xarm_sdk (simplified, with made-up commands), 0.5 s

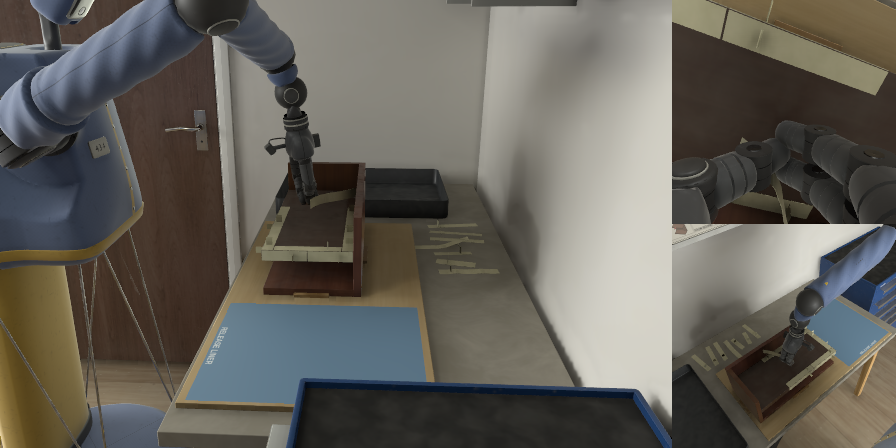R 643 31 178, 13 9 -99, -29 96 5, 0, tips 0 -7 175, 15 3 178, -15 4 177. Base. Camera 815 -1462 649, -6 94 -34, 100 7 0
arm.set_servo_cartesian([643.4, 30.6, 178.4, 176.8, 8.7, -163.9])
arm.set_gripper_position(0)
arm.move_thumb(0.0, -6.8, 175.3)
arm.move_index(15.2, 2.7, 177.6)
arm.move_middle(-15.2, 4.0, 177.2)
base.move(0.0, 0.0, 0.0)

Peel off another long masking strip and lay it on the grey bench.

arm.set_servo_cartesian([639.7, 31.3, 197.5, 176.8, 8.4, -163.9])
arm.move_thumb(0.0, 1.2, 171.3)
arm.move_index(15.2, -4.9, 174.5)
arm.move_middle(-15.2, -2.0, 175.2)
